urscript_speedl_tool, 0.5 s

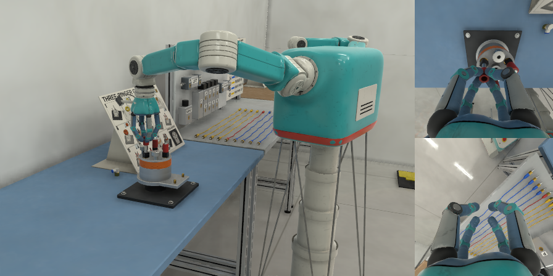R 404 309 1978, 0 100 0, -91 0 40, 26, tips 0 -20 123, 20 0 123, 0 20 123, -20 0 123. L -176 353 1273, 1 100 0, -41 1 91, 11, tips 0 12 122, 11 0 123, 0 -12 123, -13 0 122. Base. Camera 536, 1 26 96, 100 -3 0

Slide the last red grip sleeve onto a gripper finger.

speedl(in_tool([0.000, 0.000, 0.000, 0.00, 0.00, 0.00]), a=5) # right
rq_move(201) # right
set_thumb([0.000, 0.000, 0.000]) # right
set_index([0.000, 0.000, 0.000]) # right
set_middle([0.000, 0.000, 0.000]) # right
set_ring([0.000, 0.000, 0.000]) # right
speedl(in_tool([0.000, 0.001, 0.037, 0.00, 0.00, 0.00]), a=5) # left
rq_move(255) # left
set_thumb([0.000, 0.000, 0.000]) # left
set_index([0.000, 0.000, 0.000]) # left
set_middle([0.000, 0.000, 0.000]) # left
set_ring([0.000, 0.000, 0.000]) # left
set_base([0.000, 0.000, 0.000])
